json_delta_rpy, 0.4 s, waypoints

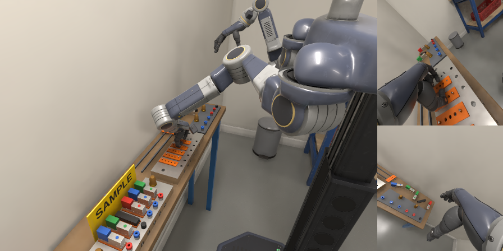R 375 -433 324, 0 0 -100, 100 0 0, 96, tips 15 -12 123, 21 106 124, 4 106 125, -13 107 122, -28 104 102. L 454 -58 20, 4 -14 -99, 5 99 -13, 11, tips 18 -28 106, 18 -65 108, 7 -45 64, -11 -42 57, -22 -41 52. Base. Camera 156 661 581, 30 -80 -52, -93 -36 2

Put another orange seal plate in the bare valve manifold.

{"right": {"position": {"x": 0.2, "y": -0.4, "z": -0.1}}, "left": {"position": {"x": 0.3, "y": 0.2, "z": -1.0}, "grip": 0.22, "thumb": {"thumb_x": -2.1, "thumb_y": 8.1, "thumb_z": 0.4}, "index": {"index_x": -0.5, "index_y": -5.1, "index_z": 0.0}, "middle": {"middle_x": 0.0, "middle_y": 1.2, "middle_z": 7.4}, "ring": {"ring_x": 0.5, "ring_y": 2.0, "ring_z": 3.5}, "little": {"little_x": 1.0, "little_y": 2.0, "little_z": 5.0}}, "base": {"forward": 0.1, "left": -0.1, "turn_left": 0.0}}
